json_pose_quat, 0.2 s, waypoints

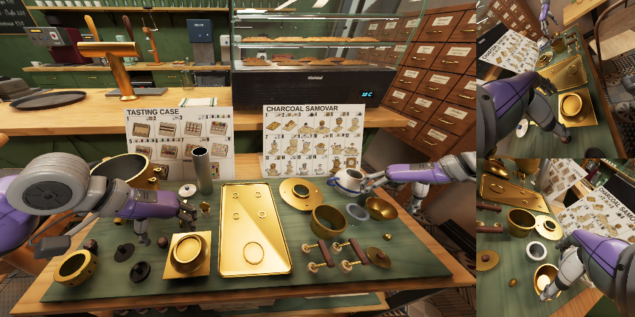R 431 -481 108, 0 1 -100, 74 67 0, 96, tips 15 -10 123, 23 103 125, 6 104 125, -10 40 67. L 405 117 122, 0 1 -100, -30 95 1, 83, tips 15 2 124, 24 -96 126, 6 -96 125, -10 -40 66. Base. Head -8 37. Camera 195 -12 479, 79 -11 -60, -14 -99 0
{"right": {"position": [0.431, -0.481, 0.108], "rotation": [0.001, -0.406, -0.914, -0.003], "gripper": 0.096, "thumb": [0.015, -0.010, 0.123], "index": [0.023, 0.103, 0.125], "middle": [0.006, 0.104, 0.125], "ring": [-0.010, 0.040, 0.067]}, "left": {"position": [0.405, 0.117, 0.122], "rotation": [0.000, 0.152, -0.988, -0.003], "gripper": 0.083, "thumb": [0.015, 0.002, 0.124], "index": [0.024, -0.096, 0.126], "middle": [0.006, -0.096, 0.125], "ring": [-0.010, -0.040, 0.066]}, "base": [0.000, 0.000, 0.000], "head": [-0.139, 0.647]}

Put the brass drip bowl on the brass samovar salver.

{"right": {"position": [0.437, -0.503, 0.083], "rotation": [0.000, -0.368, -0.930, 0.001], "middle": [0.006, 0.104, 0.126]}, "left": {"position": [0.399, 0.109, 0.101], "rotation": [0.000, 0.092, -0.996, -0.003], "gripper": 0.082, "ring": [-0.010, -0.041, 0.066]}}
